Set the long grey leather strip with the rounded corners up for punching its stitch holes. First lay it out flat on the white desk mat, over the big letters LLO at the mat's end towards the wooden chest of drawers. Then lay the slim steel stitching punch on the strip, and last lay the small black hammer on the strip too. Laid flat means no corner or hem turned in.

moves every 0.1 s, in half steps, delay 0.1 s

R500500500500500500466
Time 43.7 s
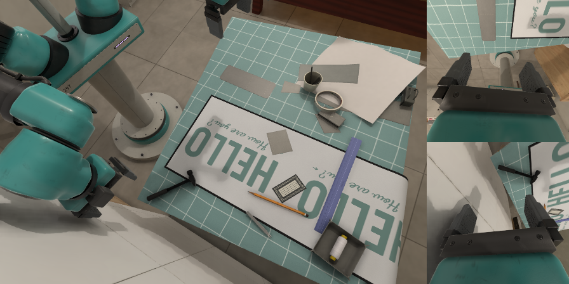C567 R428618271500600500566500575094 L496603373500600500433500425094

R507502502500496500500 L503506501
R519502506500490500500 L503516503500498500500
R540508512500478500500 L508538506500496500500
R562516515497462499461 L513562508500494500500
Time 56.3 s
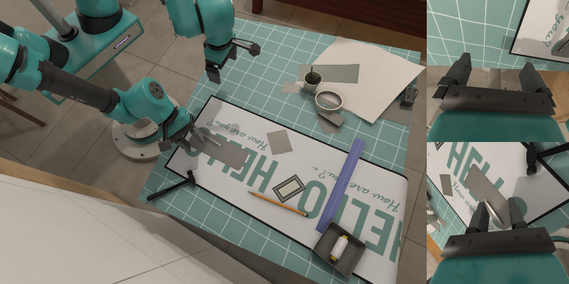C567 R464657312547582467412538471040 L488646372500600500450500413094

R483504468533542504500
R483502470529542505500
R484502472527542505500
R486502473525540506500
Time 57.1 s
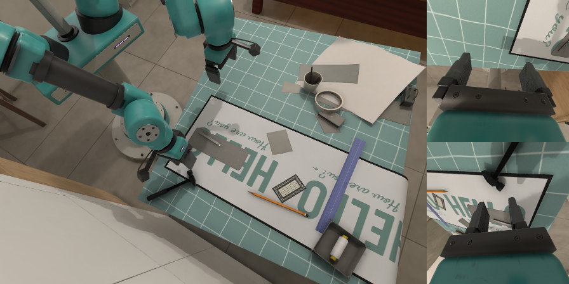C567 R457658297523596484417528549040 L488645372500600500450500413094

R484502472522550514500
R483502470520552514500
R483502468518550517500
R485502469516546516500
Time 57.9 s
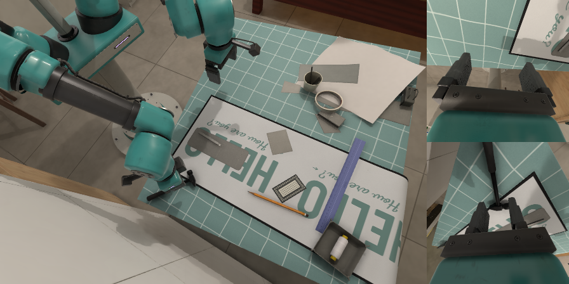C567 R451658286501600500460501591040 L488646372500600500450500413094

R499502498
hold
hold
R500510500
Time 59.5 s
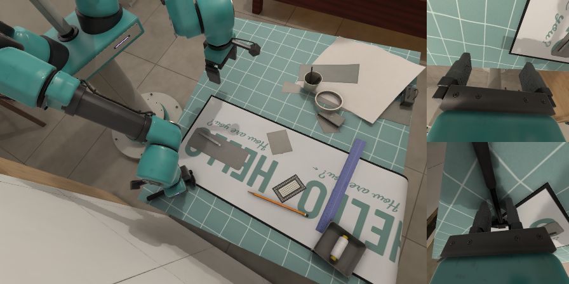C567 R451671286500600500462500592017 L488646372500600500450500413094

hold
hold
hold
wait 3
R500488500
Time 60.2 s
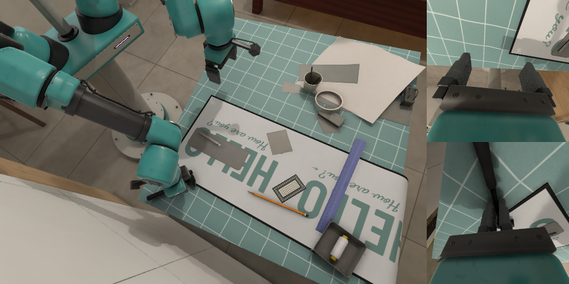C567 R451671286500600500462500592009 L488646372500600500450500413094

R501474502
R511456509500508500500
R523446518500516500500
R536458526500524500500
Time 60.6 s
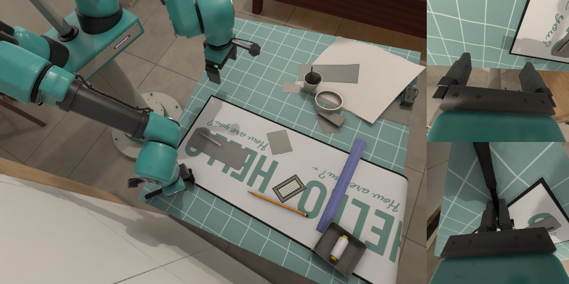C567 R453663288500600500467500594009 L488646372500600500450500413094

R546480529500532500500
R550494534500534500500
R550498534500536500500
R552498533500536500500
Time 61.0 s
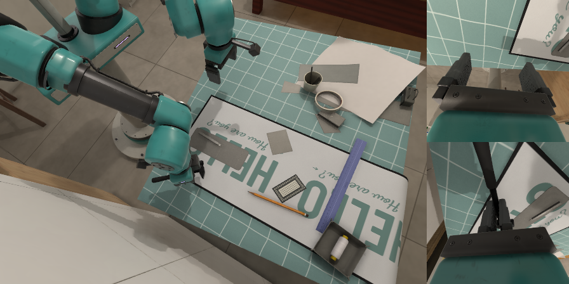C567 R463660294500600500488500599009 L488646372500600500450500413094

R553498531499534498500
R553498531499534498500
R549502532502536499500
R550500534500534500500
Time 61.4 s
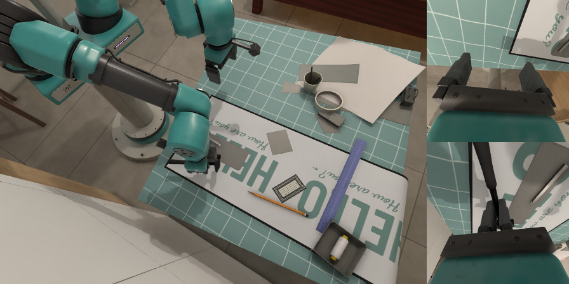C567 R474660300500600500516500599009 L488646372500600500450500413094

R549502532500534500500
R549508532500534500500
R546516531499532498500
R529534522499520498500
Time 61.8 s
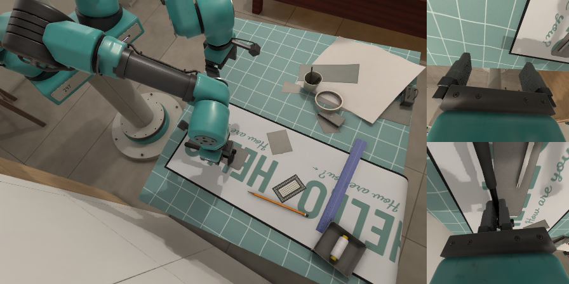C567 R485661307500600500541500591009 L488646372500600500450500413094

R510548509
R501540502500502500500
R498526501500500500514
R499510498500500500511
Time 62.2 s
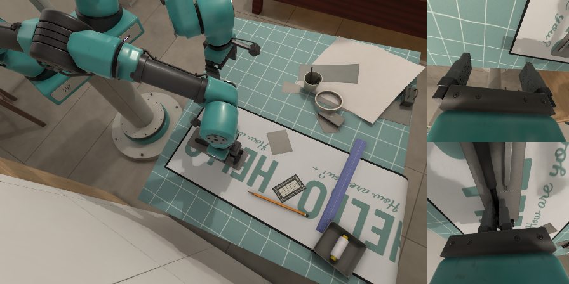C567 R487670309500600500547500588011 L488646372500600500450500413094

hold
R500500500
hold
hold
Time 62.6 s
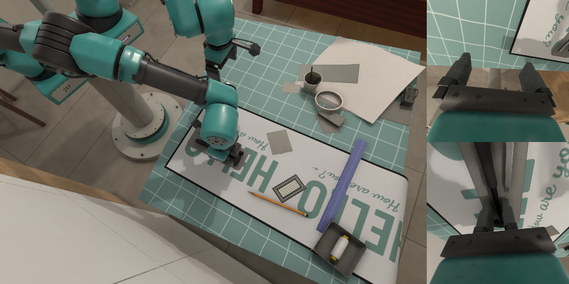C567 R487671309500600500547500589020 L488646372500600500450500413094

R500490500
R498474501500500500540
R492446503500500500540
R482424504500500500540
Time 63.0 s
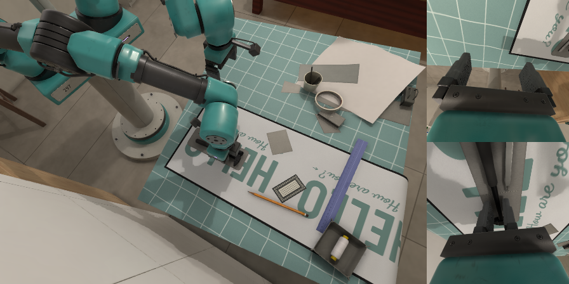C567 R486665309500600500547500589032 L488646372500600500450500413094

R456422502500500500540
R430432499500500500540
R413442498500500500540
R407446500501500502535
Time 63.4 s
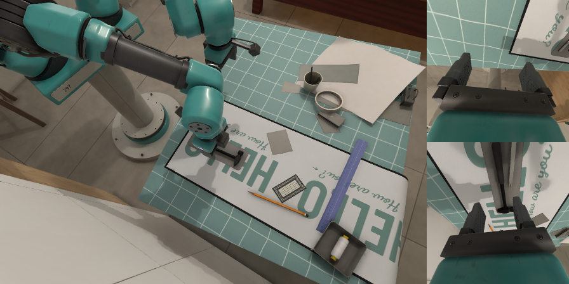C567 R473649310500600499547500589068 L488646372500600500450500413094

R413452500
R425460503
R445472500
R466482499
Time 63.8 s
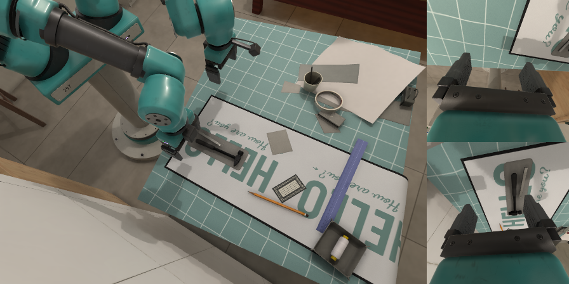C567 R457641310500600500547500589094 L488645372500600500450500413094

R483492500
hold
hold
hold
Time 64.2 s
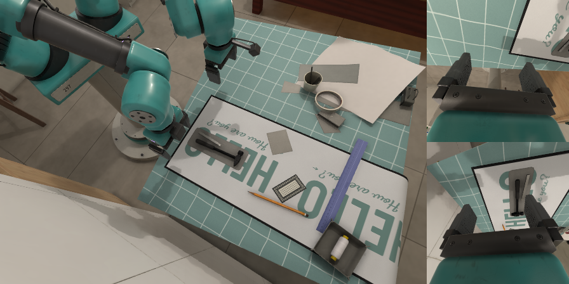C567 R455639310500600500547500589094 L488646372500600500450500413094

hold
hold
hold
hold
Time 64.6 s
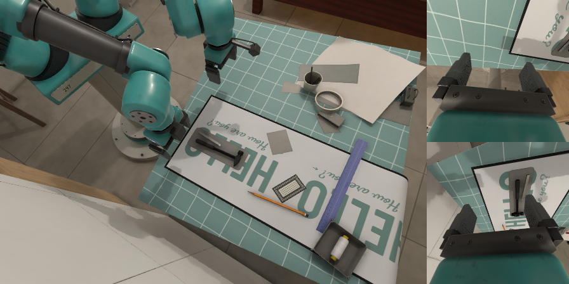C567 R455639310499600500547500589094 L488646372500600500450500413094

hold
hold
hold
hold
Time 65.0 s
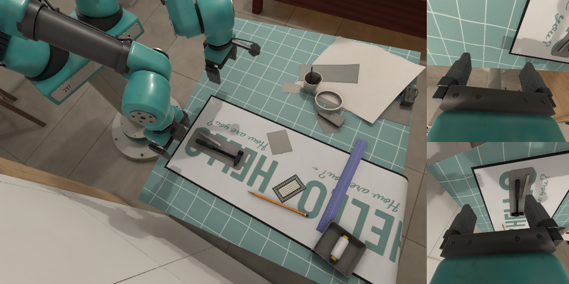C567 R455639310499600500547500589094 L488646372500600500450500413094

done
